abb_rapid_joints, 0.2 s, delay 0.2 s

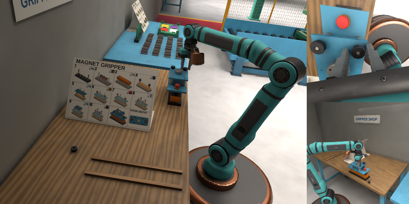R joints 51 -19 111 0 88 -153, 313 -306 167, 0 0 -100, -98 -21 0, 36. Base. Camera 623 1075 745, -9 -85 -52, -99 4 11
MoveAbsJ [50.7,-19.4,111.5,0.2,87.7,-152.9], vmax, fine, tool0;
g_MoveTo 36.2;
Set_base [0.0,0.0,0.0];

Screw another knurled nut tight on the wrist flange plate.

MoveAbsJ [50.6,-19.3,111.4,0.0,87.8,-110.1], vmax, fine, tool0;
g_MoveTo 0.2;
Set_base [0.0,0.2,0.0];
